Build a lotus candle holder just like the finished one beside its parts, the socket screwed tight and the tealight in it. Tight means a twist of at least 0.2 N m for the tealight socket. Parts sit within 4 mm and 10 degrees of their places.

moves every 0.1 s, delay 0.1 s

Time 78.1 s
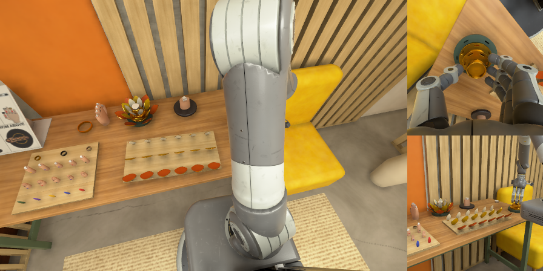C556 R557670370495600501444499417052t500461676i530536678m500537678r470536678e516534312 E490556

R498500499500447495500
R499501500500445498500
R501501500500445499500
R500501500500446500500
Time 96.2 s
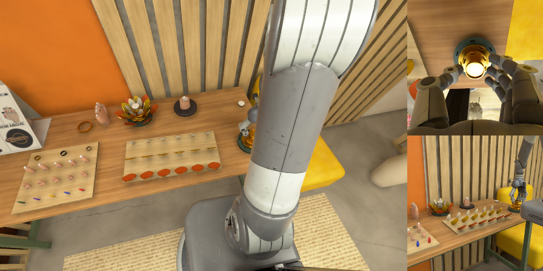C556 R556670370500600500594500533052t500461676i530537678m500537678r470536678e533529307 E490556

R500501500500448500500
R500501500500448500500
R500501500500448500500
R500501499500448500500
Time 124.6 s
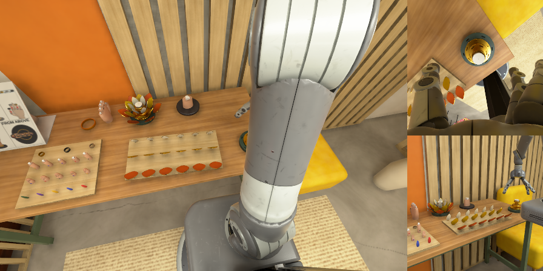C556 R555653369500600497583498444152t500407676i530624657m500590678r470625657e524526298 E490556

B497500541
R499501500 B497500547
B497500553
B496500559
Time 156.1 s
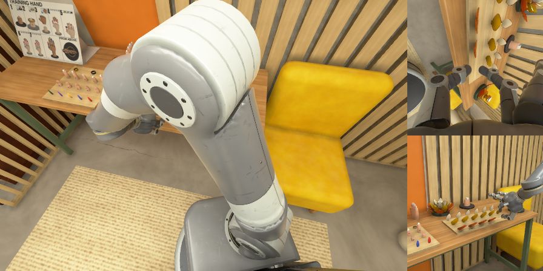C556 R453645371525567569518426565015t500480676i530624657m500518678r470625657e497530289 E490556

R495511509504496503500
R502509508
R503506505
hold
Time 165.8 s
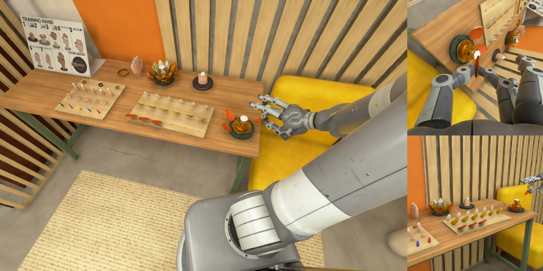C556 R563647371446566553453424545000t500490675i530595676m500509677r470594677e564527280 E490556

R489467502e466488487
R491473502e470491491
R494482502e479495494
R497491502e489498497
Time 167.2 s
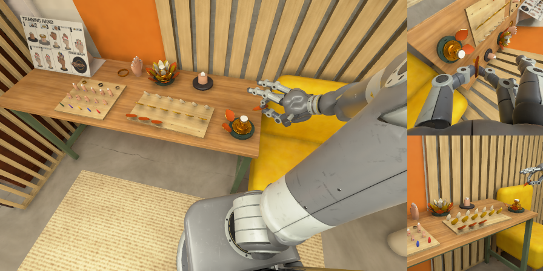C556 R559632372446566553452425545000t500490675i530595676m500509677r470594677e552523275 E490556

R500500500
R500500500
R500499501e497499497
R500499501500500499500e497499496
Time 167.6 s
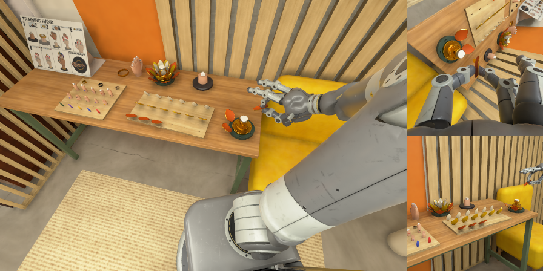C556 R559632372446566553452425545000t500490675i530595676m500509677r470594677e552523275 E490556

R501499500e495499497
R500498500e494499498
R500498500e494499498
R501498500e495498498
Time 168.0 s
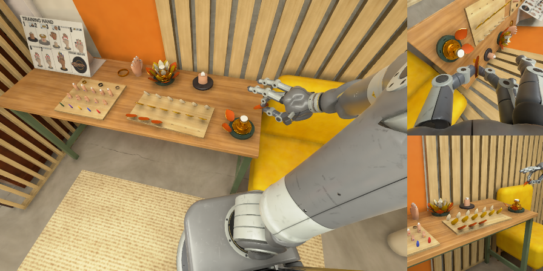C556 R559630372447566553452425545000t500490675i530595676m500509677r470594677e551523274 E490556

R501498501e495498498
R500498501500500499500e494498498
R500498501e493498497
R501497500e494499497
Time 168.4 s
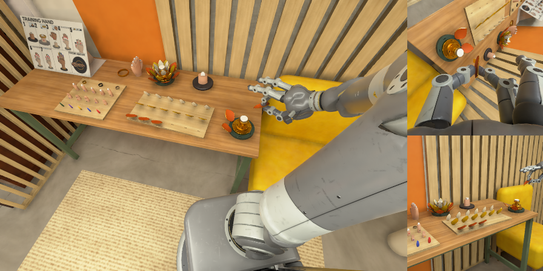C556 R559629372448567553451426545000t500490675i530595676m500509677r470594677e551523272 E490556

R501497500e494499497
R501497500500500499500e493498498
R500497501e493498498
R501498501501500499500e494499498
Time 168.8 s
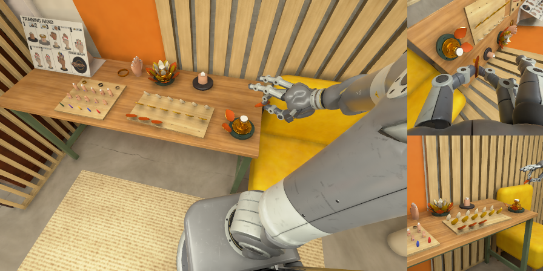C556 R560627372448567553450426545000t500490675i530595676m500509677r470594677e550523271 E490556

R501498501e493499498
R501497501500500499500e492498499
R501496501e489498501
R501497501500500499500e484498506
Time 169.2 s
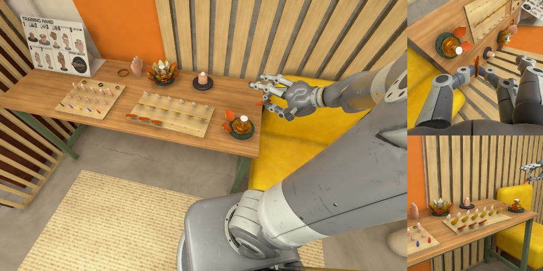C556 R560625372449568553449427545000t500490675i530595676m500509677r470594677e547522270 E490556

R501498501e480498511
Re483498510
R501501500e491499505
R501501500500500500500e496499500
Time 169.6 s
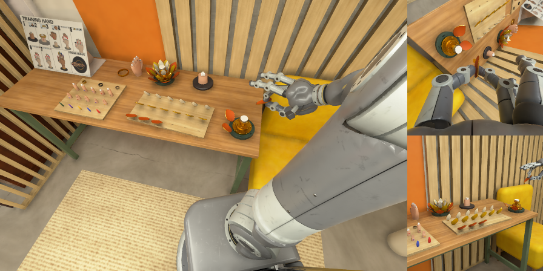C556 R560624372450568554449427545000t500490675i530595676m500509677r470594677e541522274 E490556

R501500501500500499500e500499496
R501500501e502499494
R501500501501500499500e503500493
R501500501e502500493
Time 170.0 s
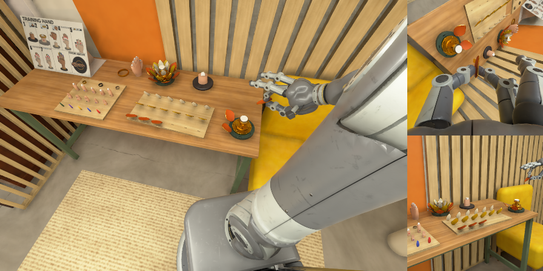C556 R560623372451569554448428545000t500490675i530595676m500509677r470594677e541522273 E490556

R501499500500500499500e501500494
Re500500494
R501500500500500499500
Re500500496
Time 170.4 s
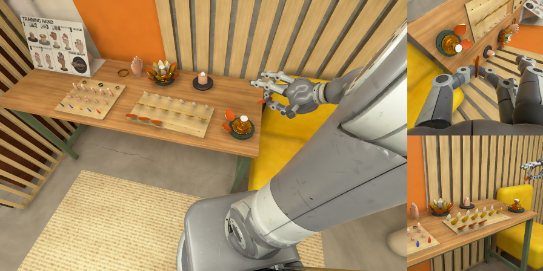C556 R561622372452569554447428545000t500490675i530595676m500509677r470594677e541522271 E490556

R500501500500500499500
R501502501500500499500e498499497
Re497500499
R501502500500500499500
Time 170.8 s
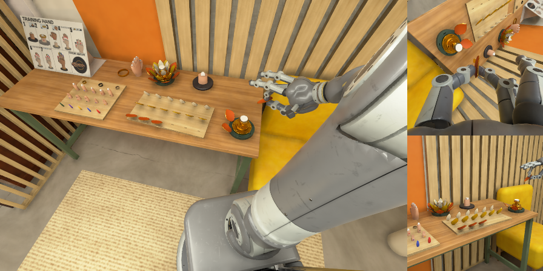C556 R561622373453570554446429545000t500490675i530595676m500509677r470594677e540522272 E490556

Re498499496
R499501500501500499500
R500502500
R500502500500500499500
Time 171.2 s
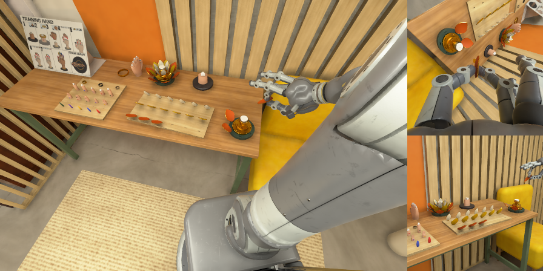C556 R561623372454570554445429544000t500490675i530595676m500509677r470594677e539522271 E490556

R501502500e497500500
R500503500500500499500e496500501
R501503500500500499500e497500500
R500503500e498500499
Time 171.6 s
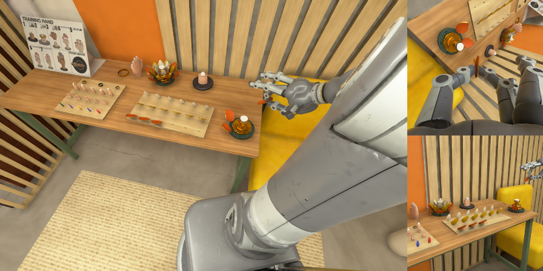C556 R561623372455571554444430544000t500490675i530595676m500509677r470594677e538521272 E490556

Re498500499
R500502500500500499500
R501502500
R500503500
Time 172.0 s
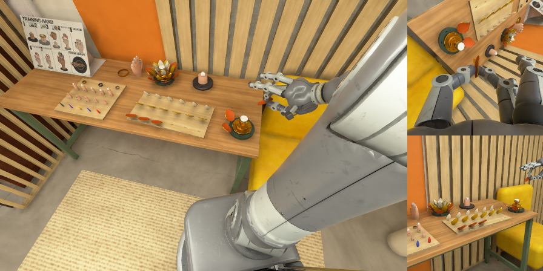C556 R561624372456571554443431544000t500490675i530595676m500509677r470594677e538521272 E490556

R500503500500500499500
hold
R500502499
R500503500
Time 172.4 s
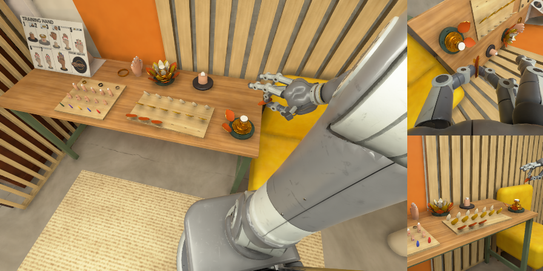C556 R561624372456572554442431544000t500490675i530595676m500509677r470594677e538521272 E490556

R500503500501500499500e496500501
hold
R501503499
R500503500
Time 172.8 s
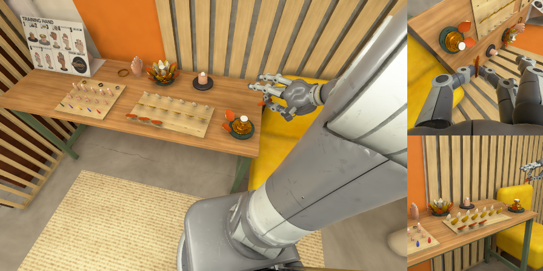C556 R561625372457572555442432544000t500490675i530595676m500509677r470594677e537521273 E490556

hold
hold
R500502500
hold
hold
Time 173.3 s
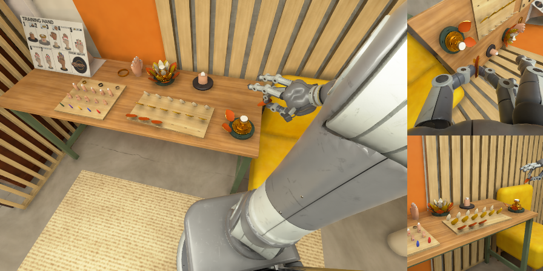C556 R561626372457572555441432543000t500490675i530595676m500509677r470594677e537521273 E490556

R501501500500500499500
hold
R500501500
hold
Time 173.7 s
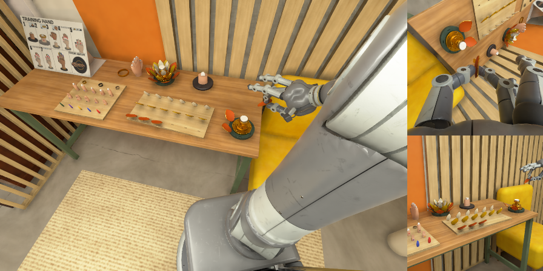C556 R561626372458572555441432543000t500490675i530595676m500509677r470594677e537521273 E490556

hold
R501513499500499501500
R502526499500499502500
R504535499500499503500
R504540498500498503500e524506527
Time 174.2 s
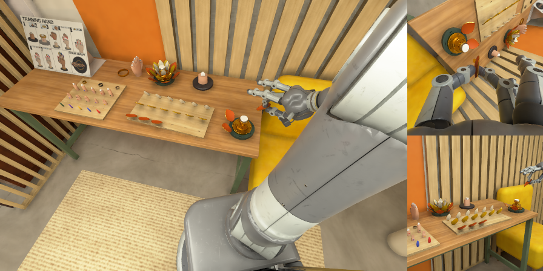C556 R562635372455571554442431543000t500490675i530595676m500509677r470594677e542522280 E490556

R504545498500498503500e530509530
R505547498500499504500
R504548498500498504500
R505546498500498503500
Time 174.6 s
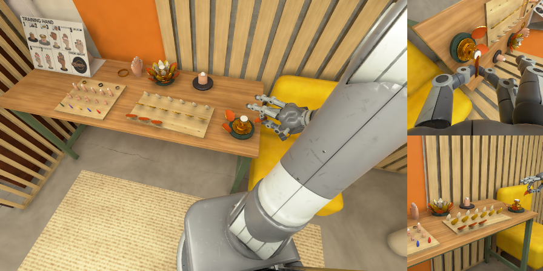C556 R564655371449568552445427541000t500490675i530595676m500509677r470594677e558529296 E490556

R504538498499499502500
R503530498499499501500e524514512
R502526499500499501500e528513501
R500521501e526511496
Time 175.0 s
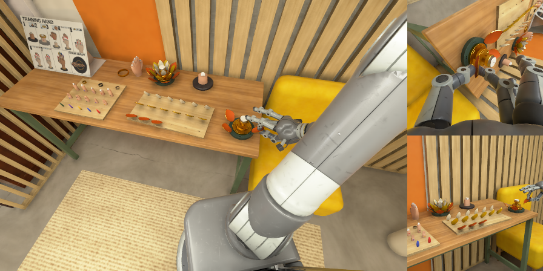C556 R565670371445567551446426540000t500490675i530595676m500509677r470594677e572537303 E490556

R498515502e517507495
R498508501e506502496
hold
hold
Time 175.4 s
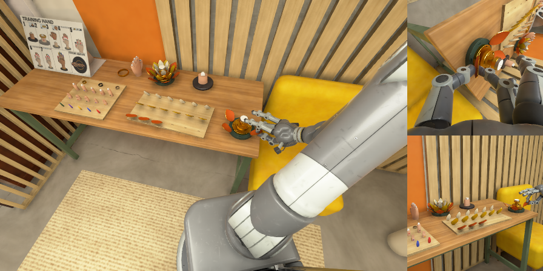C556 R564673371445566551447425540000t500490675i530595676m500509677r470594677e577539303 E490556

hold
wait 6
R503503497e504499495
R505505495e509501491
R503505498
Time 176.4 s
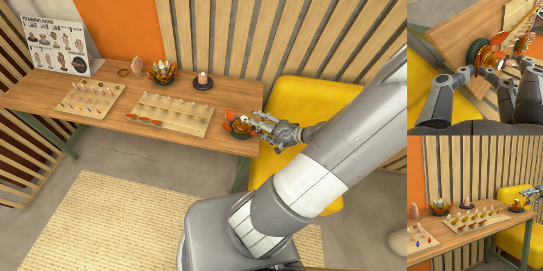C556 R565674370445567551446426540000t500490675i530595676m500509677r470594677e580540301 E490556

R499504503
R498504505
R499504504
R499505502
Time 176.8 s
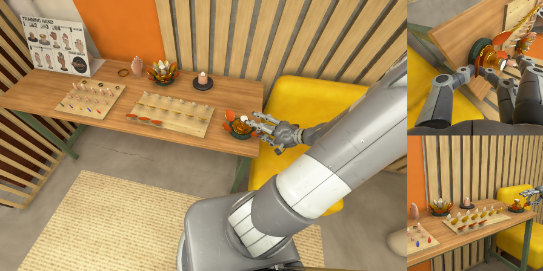C556 R565676371445567551447426540000t500490675i530595676m500509677r470594677e581541302 E490556

R499505501e503501498
R500505501e504501496
R500504500
R499503500
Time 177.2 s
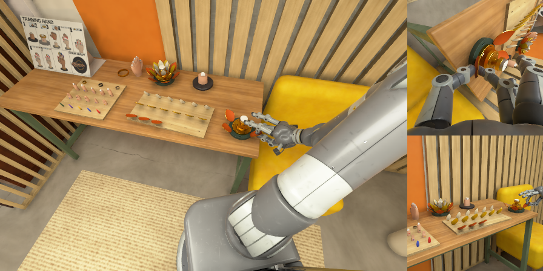C556 R565677372445566551447425540000t500490675i530595676m500509677r470594677e583542302 E490556

hold
hold
R500501500t500505498m500494497
R500500500t500501500m500499500
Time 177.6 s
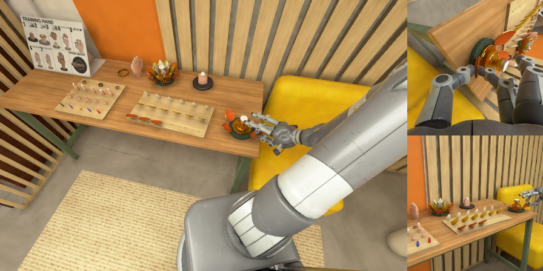C556 R565678372445567551447426540000t500490675i530595676m500509677r470594677e583542302 E490556

Rt500498500m500501500
Rt500497500m500502500
Rt500496500m500503500
Rt500492500i500508496m500507500r500509496
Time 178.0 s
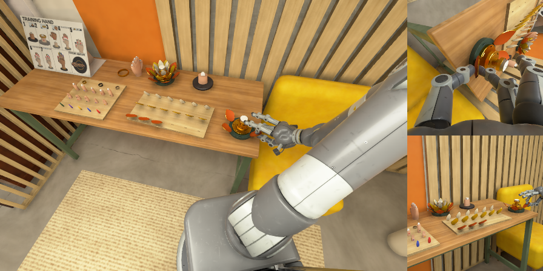C556 R565677372445567551447426540001t500487676i530595676m500512678r470594677e583542302 E490556

Ri500517491m500506500r500517491
Ri500517490r500523486
Ri500516489r500519486
R501499499i500514490r500513490
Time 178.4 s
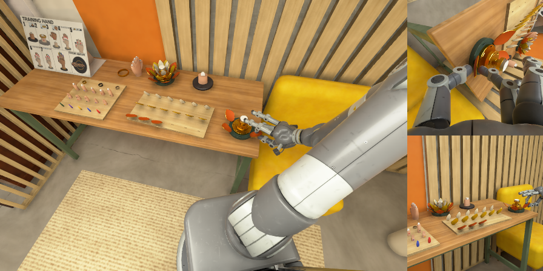C556 R565677372445567551447426540014t500480676i530611668m500518678r470613666e583542302 E490556

R506493494i500511491r500508493
R511488489r500505496
R513484487i500503497
R510480488499499501500
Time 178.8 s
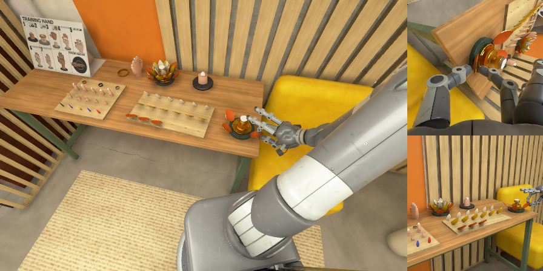C556 R568673369446567551446426540015t500480676i530623658m500518678r470624658e580539297 E490556

R495472492493498503500i500501499
R477466496487497505500
R462465497480496506500
R456468494473496506500
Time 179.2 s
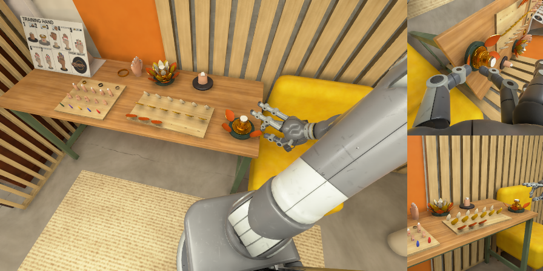C556 R563660365441570540449429548015t500480676i530624657m500518678r470624657e565530294 E490556

R455476490469497503500
R456484488468498499500
R460491486468499494500
R464496485468500489500
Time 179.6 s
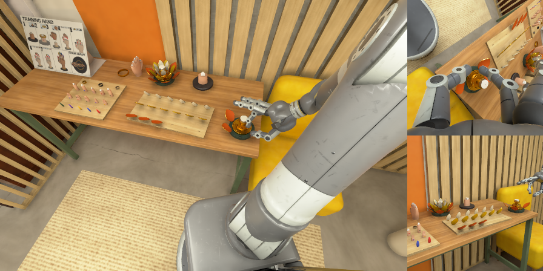C556 R544650359440580504448457574015t500480676i530624657m500518678r470624657e551527294 E490556

R468500486470501483500
R474504489473502477500
R478507493478504473500
R481509498485505470500
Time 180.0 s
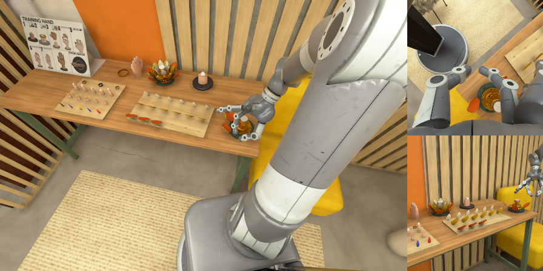C556 R533650352464588469447508584015t500480676i530624657m500518678r470624657e543527300 E490556

R482509503491505468500
R482509509498506468500
R481510515504506469500
R478509518510506471500
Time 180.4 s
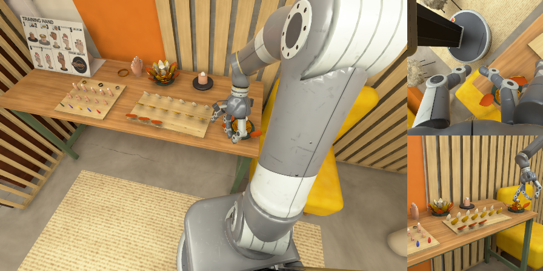C556 R526654355505592462468538587015t500480676i530624657m500518678r470624657e533529306 E490556

R473509522516506474500
R469509524520505476500
R462509526523505480500
R456509527527505484500
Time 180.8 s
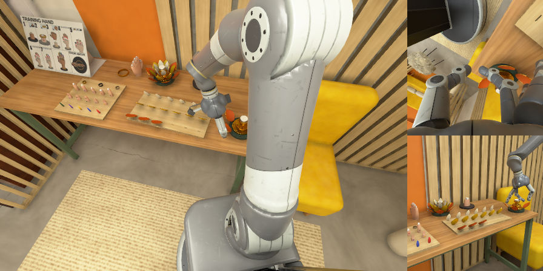C556 R515657365538591482490523597015t500480676i530624657m500518678r470624657e520532311 E490556

R450509525529504489500
R444508523530503494500
R440507520530502499500e470507497
R439508514529500503500e471507496
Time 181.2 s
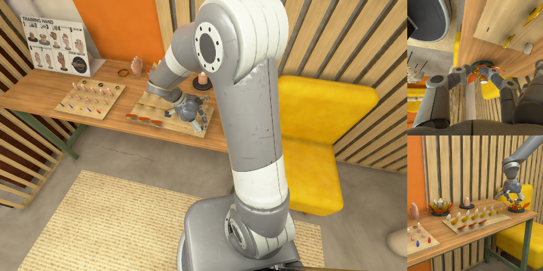C556 R492660377551584517498481598015t500480676i530624657m500518678r470624657e505536312 E490556

R439508509527499506500
R437508505525499509500
R437510500523499511500
R438511496521498513500
